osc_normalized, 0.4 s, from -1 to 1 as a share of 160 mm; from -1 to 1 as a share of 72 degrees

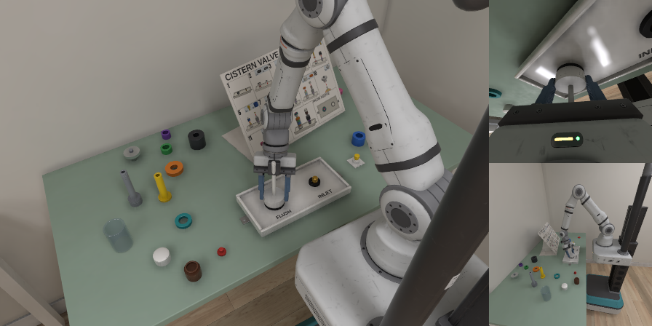R 381 131 847, -35 23 -91, -55 -83 0, 57. Base. Camera -195 442 1627, 66 -27 -70, -43 -90 -7

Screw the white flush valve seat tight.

[0.005, 0.007, 0.000, 0.001, -0.001, -0.021, 0.14, 0.000, 0.000, 0.000]
